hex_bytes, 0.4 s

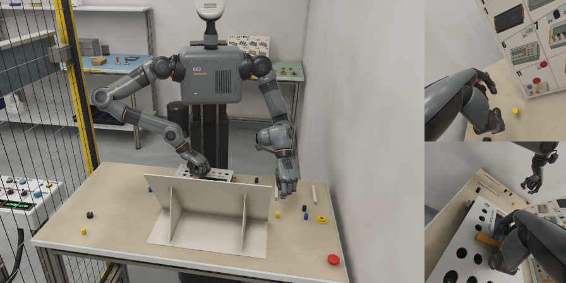R -57 802 1245, 5 100 -1, 91 -5 -41, 2, tips 17 32 108, 25 56 109, 6 45 63, -14 42 57. L 260 751 1040, 0 100 0, -17 0 99, 17, tips 17 -23 107, 26 -69 109, 6 -44 75, -13 -40 67. Camera 863, 0 45 89, 100 0 0

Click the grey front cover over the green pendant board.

8098128117FB80979AFFF800800800800800800800800800800800800800800800800800800D31800800800800800800800800800800800800
